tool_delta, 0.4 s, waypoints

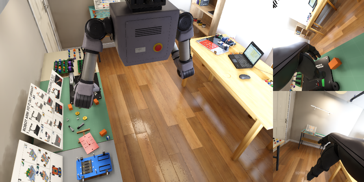R 171 701 1404, -37 86 35, -2 -38 92, 96, tips 15 -12 123, 26 105 124, 5 106 125, -16 106 122, -40 102 103. L -334 1036 1053, -25 91 33, -77 2 -63, 50, tips 15 -14 124, 23 -79 125, 5 -79 125, -11 -40 66, -27 -37 59. Base. Camera 1947, 0 69 73, 100 0 0

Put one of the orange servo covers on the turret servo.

R500500500 L534500543499498504501t500500500i500500500r500500500l500500500 B500500500
